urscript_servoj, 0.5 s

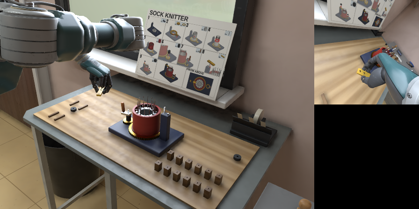R joints 80 4 -104 82 -117 106 -31, 520 40 134, 0 0 -100, 36 -93 0, 13, tips 15 31 124, 24 58 126, 7 59 125, -10 42 56, -22 42 51. Torso joints 814. Base. Camera -298 -619 636, 79 39 -48, 46 -89 4
servoj([1.3920, 0.0668, -1.8104, 1.4277, -2.0440, 1.8560, -0.5379])
rq_move(221)
set_thumb([0.015, 0.031, 0.124])
set_index([0.024, 0.058, 0.126])
set_middle([0.007, 0.059, 0.125])
set_ring([-0.010, 0.042, 0.056])
set_little([-0.022, 0.042, 0.051])
set_torso([0.814])
set_base([0.000, 0.000, 0.0000])

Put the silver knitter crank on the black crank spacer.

servoj([1.5281, 0.1441, -1.9127, 1.4379, -1.7182, 1.8517, -0.2349])
rq_move(255)
set_thumb([0.017, 0.049, 0.118])
set_index([0.022, 0.047, 0.122])
set_middle([0.006, 0.051, 0.122])
set_ring([-0.011, 0.043, 0.056])
set_little([-0.021, 0.042, 0.051])
set_torso([0.812])
set_base([0.000, 0.000, 0.0001])
